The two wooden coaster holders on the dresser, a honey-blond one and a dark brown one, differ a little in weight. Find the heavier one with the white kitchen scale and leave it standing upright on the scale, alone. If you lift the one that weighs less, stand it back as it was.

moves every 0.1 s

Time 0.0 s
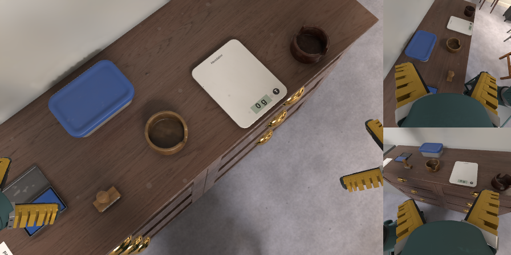C572 R577681293425550545548494587087e617588222 L428667276551563559576499435087e444579201

hold
R501502505500502500500
R502505512500504500500
R504510523499508500500
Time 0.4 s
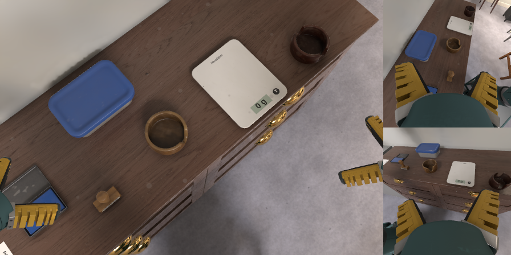C572 R577682295427550547551494586087e617589223 L428667275551563559576499435087e444579201

R507514534498513500462
R508517541498515500500
R509518544499516500500
R509519546499517500500
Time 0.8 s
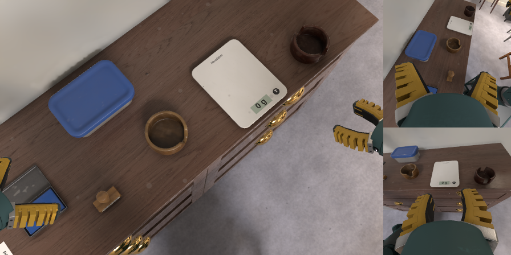C572 R581690314440551561570497571050e617596233 L428667276551563559576499435087e444579201

R509520547499518500500
R509519546499518500500
R509519546498518500500
R509518545498517499500
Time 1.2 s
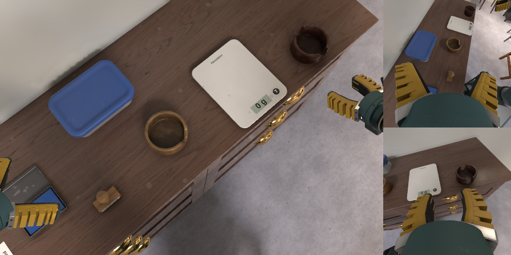C572 R585698334456553573586499552050e614606245 L428667276551563559576499435087e444579201

R509519547499518499500
R509519547499518500500
R509518545499518500500
R510518544499517499500
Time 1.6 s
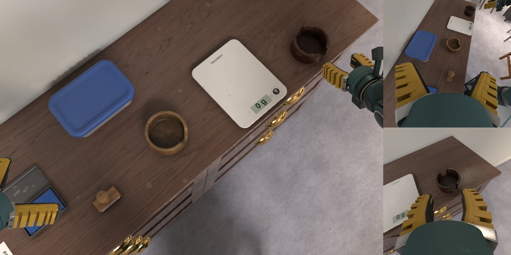C572 R589707355477555580596500528050e605617257 L428667276551563559576499435087e444579201

R508517543499516499500
R507514536499514500500
R504509526499511500500
R503505515
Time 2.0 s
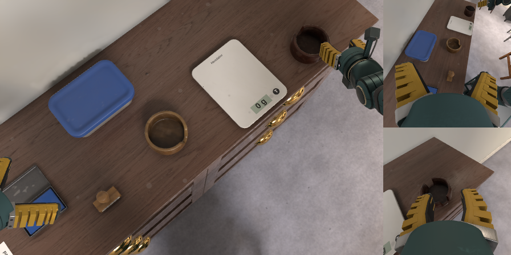C572 R591712368490556582599500512050e595628265 L428667276551563559576499435087e444579201

R501501505500503500500
R501500501
hold
hold
R500500500
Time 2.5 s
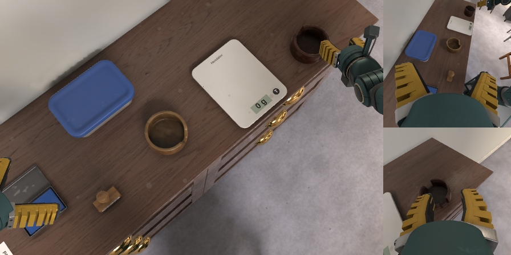C572 R591713369492556582600501509050e593629265 L428667276551563559576499435087e444579201

R500501501
R500506506
R499513512
R498521519
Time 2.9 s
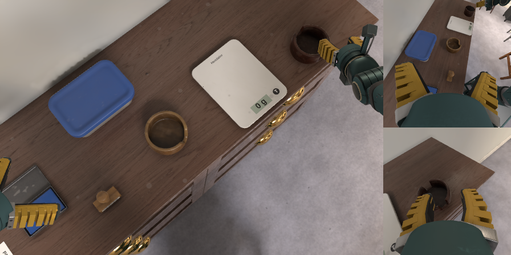C572 R591715372492556582600501509050e593634267 L428667275551563559576499435087e444579201

R498524523
R498522521
R499517517500500500478
R499513513
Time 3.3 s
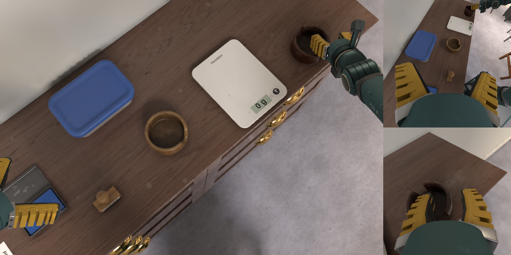C572 R590724380492556582600500509050e595651270 L428667276551563559576499435087e444579201

R500509508
R500504504
hold
hold
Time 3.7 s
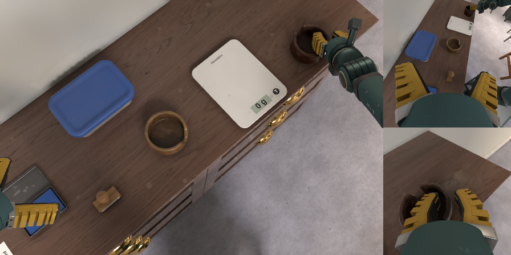C572 R590727383492556582600501509030e596657270 L428667276551563559576499435087e444579201

R500500500501500500470
hold
hold
hold
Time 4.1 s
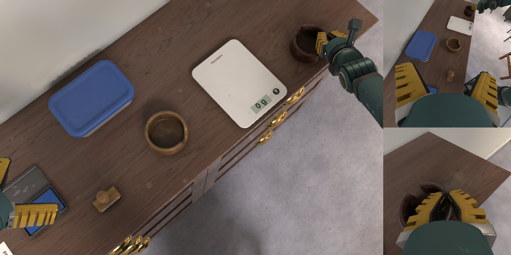C572 R590727383492556583600500509004e596656270 L428667276551563559576499435087e444579201

hold
hold
R500496500
R500490500
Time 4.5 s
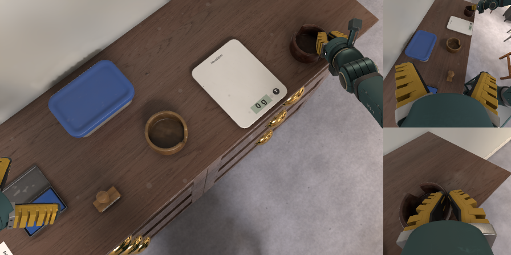C572 R590727383492556583600500509004e596656270 L428667276551563559576499435087e444579201

R500481500
R500476500
R499479500
R500484500
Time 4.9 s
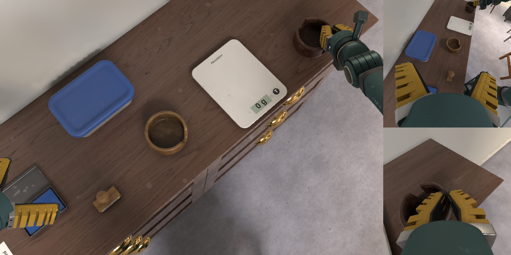C572 R590719383492555583600500509004e596648269 L428667276551563559576499435087e444579201

R500492500
hold
hold
R492499497500499500500
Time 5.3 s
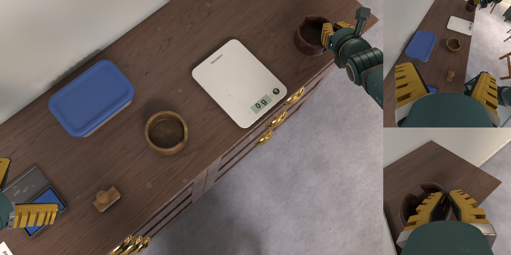C572 R590716383492556583600500509004e596647269 L428667276551563559576499435087e444579201

R483499493500498500500
R472497488500497500500
R463497485500495500500
R457497483499493500500
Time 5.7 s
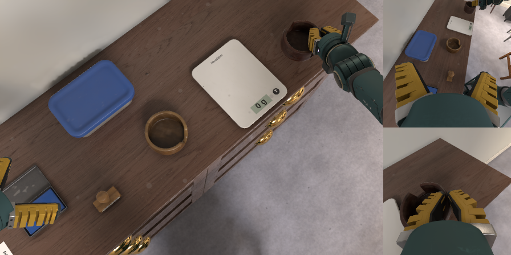C572 R578715378488555582599500515004e587639269 L428667276551563559576499435087e444579201

R456497482499492500500
R455497481500492500500
R454496481500491500500e482484496
R453497481500491500500e483488497
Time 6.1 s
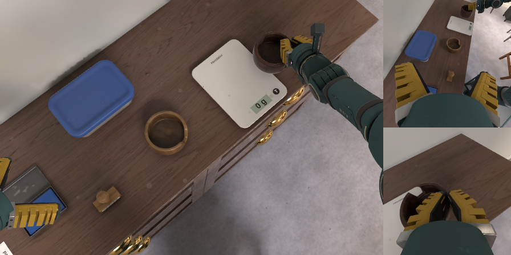C572 R559714370478556580596500527004e578631268 L428667276551563559576499435087e444579201

R454500482500492500500 L501501501
R457506483500494500500 L506506505500498500500
R463511485500495500500 L511514509500496500500
R477515491 L519523516501494500500
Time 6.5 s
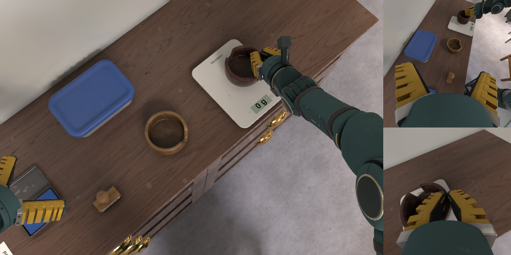C572 R540716362470556578593499536004e567629266 L430670278549562561578499437087e444580202

R490516496 L526531522501492500462
R497514499 L529535525501490500500
R499510500500500501540 L529535525501490500500
R500505500500500500540 L530537525501490500500
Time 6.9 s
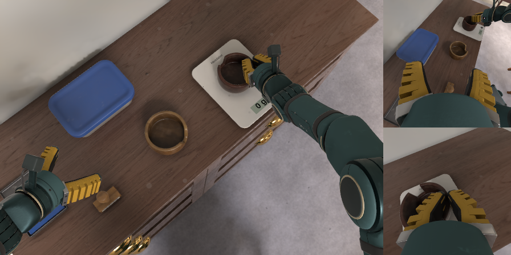C572 R537722362470556577593500537004e564633267 L442685288541561568585500448062e439585211

R500502499499500500540 L531537526501489500500
R500500500499499500540 L530537525501489500500
R500500500500500500540 L530536524501490500500
R500500500500500500529 L529535524501490500500
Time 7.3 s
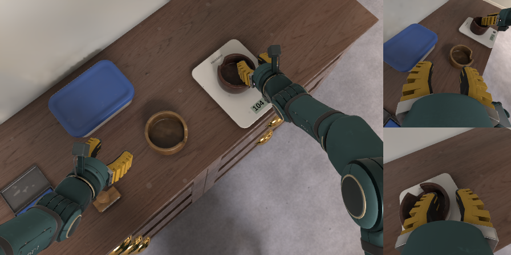C572 R538722361469556577593500537046e564633267 L456701299531560574592499462050e435595228

L527534523501490500500
L522528519501492501500
L516519514501494501500
L507509507
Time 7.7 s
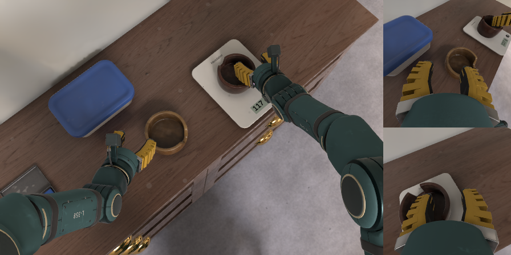C572 R537722362469556577593500537051e565633267 L465712307523559577596500471050e439605244

L502503502
hold
hold
L502505506
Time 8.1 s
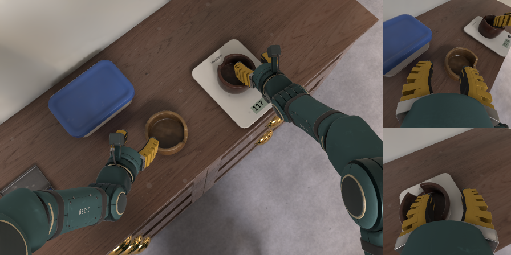C572 R537722361469556577593500537051e565633267 L466714308522559578596500473050e440606245

L503511512
L505519519
L506524524
L506522522
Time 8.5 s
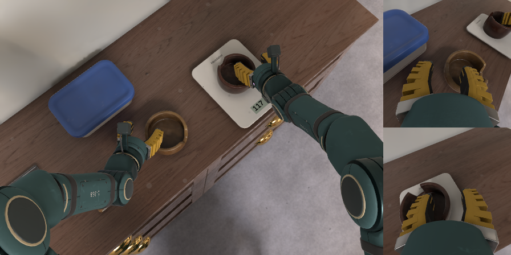C572 R537722361469556577593500537051e565633267 L468721316522559578596500473050e441613252

L505517518500500500478
L504512513
L502509508
L501504504
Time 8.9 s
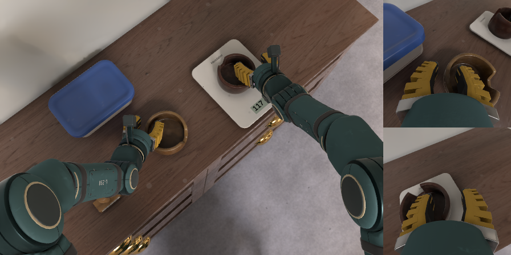C572 R537722361469556577593500537051e565633267 L470728322522559578596500473030e443620257

L500501501
hold
R500500500500500500460 L500500500500500500470
R500501500500500500460 L500500500
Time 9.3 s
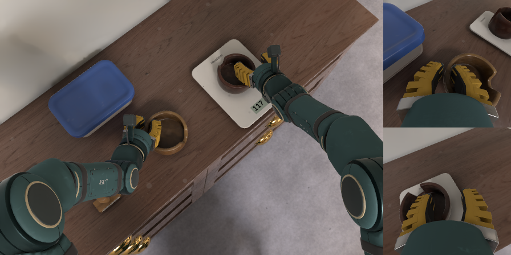C572 R537722361469556577593500537051e565633267 L470728322522559578596500473007e443620258

R500500500500500500460
hold
R500500500
R500501500500500500463
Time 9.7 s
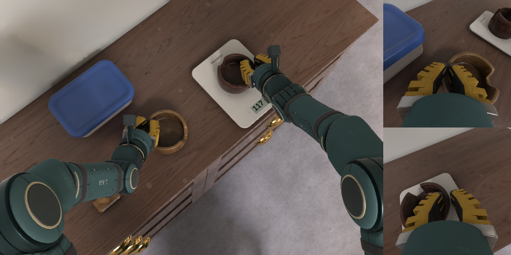C572 R537722361469556577593500537007e565633267 L470727322522559578596500473004e443620257

hold
hold
hold
hold
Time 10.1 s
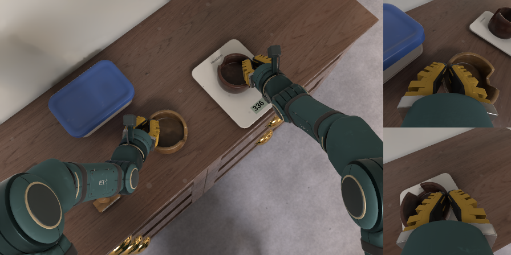C572 R538722361469556577593500537004e565633267 L470727322522559578596500473004e443620257

R500496501 L500496500
R500490501 L500490500
R499481500 L500481501
R500476499 L500476500
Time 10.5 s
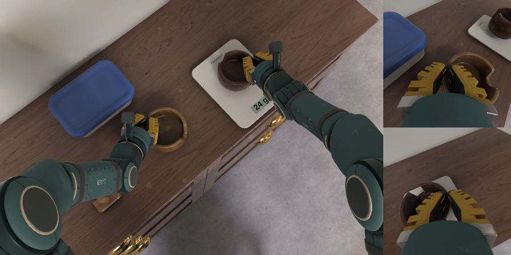C572 R538718361469556577593500537004e565630266 L469723322522559578596500473004e443616256

R500477500 L500479500
R500484500e498488495 L501484500
R500492500
L500498500
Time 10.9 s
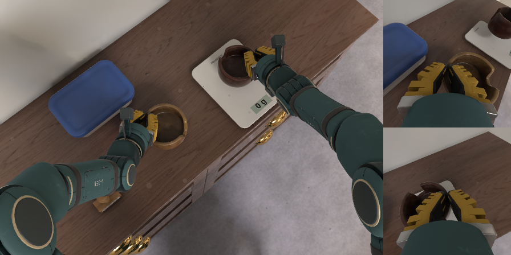C572 R538711361469556577593500537004e565624264 L470716322522559578596500473004e444611252

hold
L500499500
R501500501 L501499501
R507500503500501501500 L507499506
R515502506500503501500 L515499513500501499500
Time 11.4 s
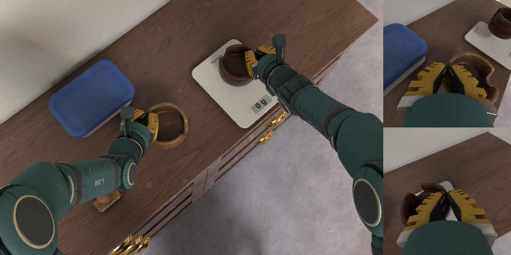C572 R538711362469556577593500537004e566625265 L470716323522559578596500473004e445611253

R526503510500504500500 L525498522500503500500e510506511
R534504513500505500500 L533497530500505500500
R540504516500506500500 L537497533500507500500
R543505517500507500500 L540496535500508500500e526509518
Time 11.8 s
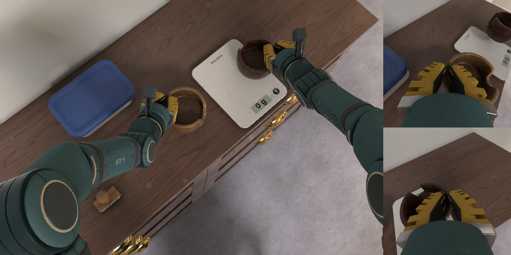C572 R550712367474556579595500531004e573628267 L482716333526559576595500467004e451614259

R544504518500507500500 L539496535500508500500e525511517
R544504517500507500500 L540496536500508500500
R542504517500507500500 L538497535500507499500
R542504517500507500500 L538498534500507499500
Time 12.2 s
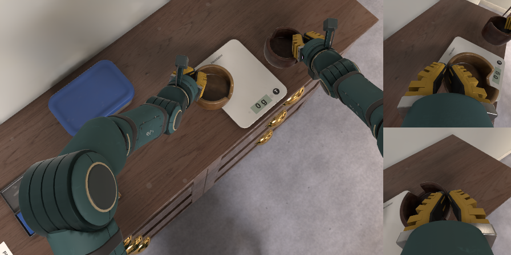C572 R572715375484556581598500519004e583636269 L502714351536559572589500455004e460621266

R541504516501506500500 L536503533500506500500
R538504515501505501500 L534508530500505500500
R529503511500504501500 L523514520
R519502507500503500500 L510517510
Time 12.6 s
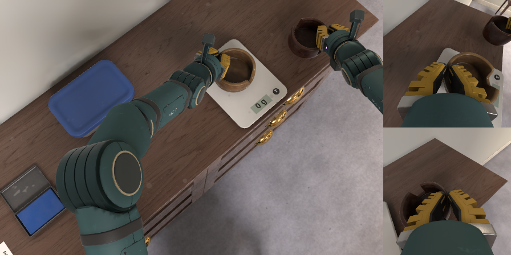C572 R588717382490556582599501511004e595645269 L515718364541560569586500449004e466633273

R509499504 L503515503
R502499501500501500500 L500511500501500500540
L499506499501500500540
L500502499500500500540
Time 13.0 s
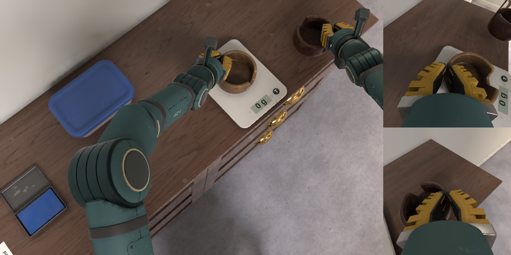C572 R590717383492556582600500509004e596647269 L516723365542559569586500449004e468637274

R500500500 L499500500500500500540
L500500500500500500540
L500501500500500500523
L500500499
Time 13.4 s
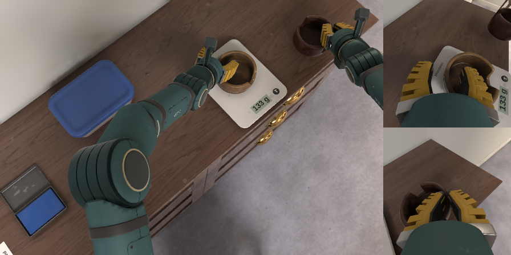C572 R590717383492556582600500509004e596647269 L516723365541559569586500449050e468638274

hold
hold
hold
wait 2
R500507500500498500500 L497493496
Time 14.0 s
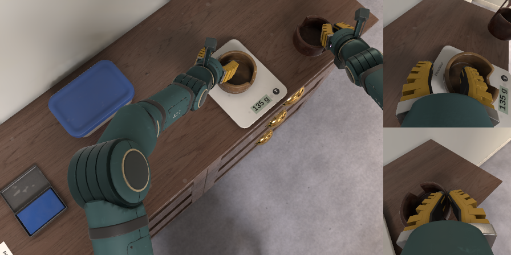C572 R590717383492556582600500509004e596647269 L516723365541559569586500449050e468637274

R500515500500496500500 L494484491
R500518499500496501500 L491474484
R500516499500496501500 L487468477499500500537
R500512499501497500500 L483464473
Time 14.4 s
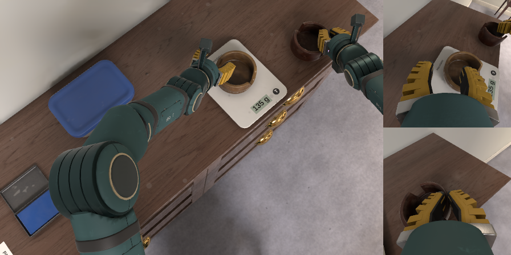C572 R590724383487556582599500515004e602657268 L512712358541559569586500449050e465625269

R501509500501498500500 L482464471
R499505500500498500500 L482465470
L484470472500501500500
L487475478
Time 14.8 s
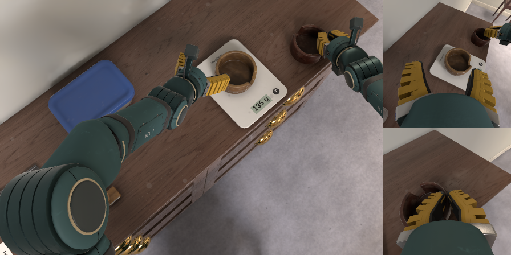C572 R590726383485556582598500518004e605662268 L505698345541559569586500449085e458609258

L490483485
L496492493
hold
L500500500
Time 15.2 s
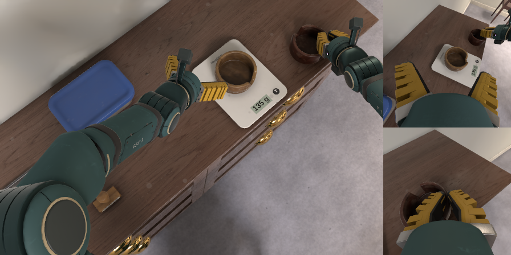C572 R590726383485556582598500518004e605661268 L502693341542559569586500448087e455604254

hold
R500500500500500500540
R501500500500500500540
R500500500500500500540
R500500500500500500540
R500500500500500500540
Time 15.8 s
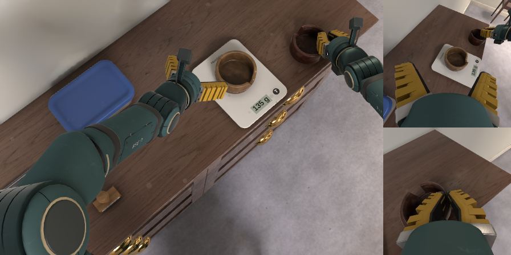C572 R590726383486556582598500518004e604662268 L502693341542559569585500448087e455604254

R500500500500500500540
R500500499500500500540
R500500499500500500528
R500500500
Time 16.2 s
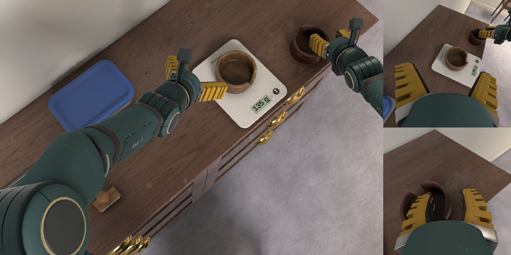C572 R590726383486556582598500518050e604661268 L502693341542559569585500448087e455604254

hold
R500499500
R500493495
R501485489
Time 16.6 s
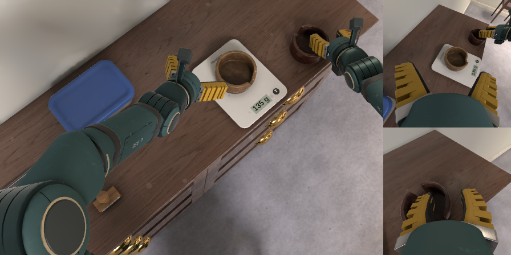C572 R590725382486556582598500518050e604658268 L502693341542559569585500448087e455604254

R502474481
R504468474500500500537e493439493
R507464469
R508466466
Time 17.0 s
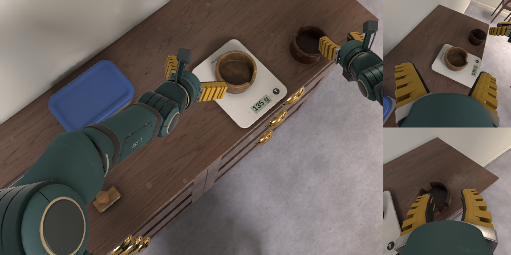C572 R591714373486555582598500518050e601633265 L502693341542559569585500448087e455604254

R506466466499500500500
R504469467
R503476474
R502485483
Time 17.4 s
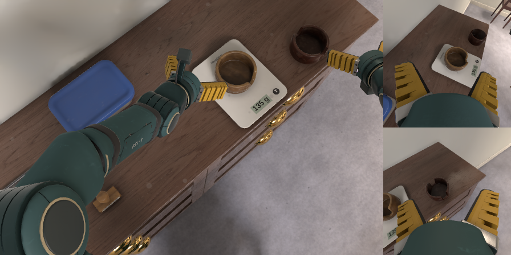C572 R594700359486556582599500517087e601614256 L502693341542559569585500448087e455604254

R500493492
hold
hold
hold
hold
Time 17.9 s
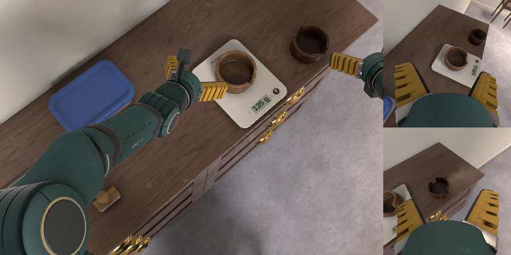C572 R595697356486556582598500517087e601611255 L502693341542559569585500448087e455604254

R500499500
hold
R500500500
hold
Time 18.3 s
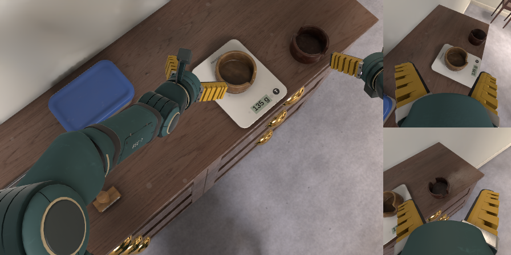C572 R595697356486556582598500517087e602611255 L502693341542559569585500448087e455604254

hold
hold
hold
hold
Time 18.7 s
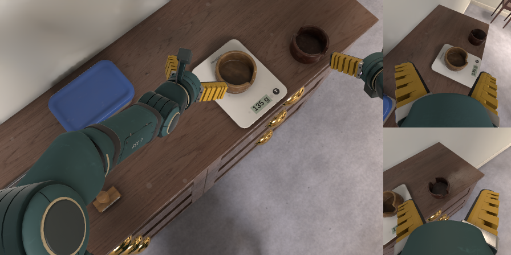C572 R595697356486556582598500517087e602611255 L502693341542559569585500448087e455604254

hold
hold
hold
hold
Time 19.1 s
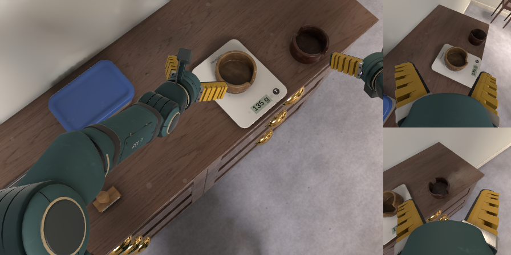C572 R595697356486556582598500517087e602611255 L502693341542559569585500448087e455604254

done
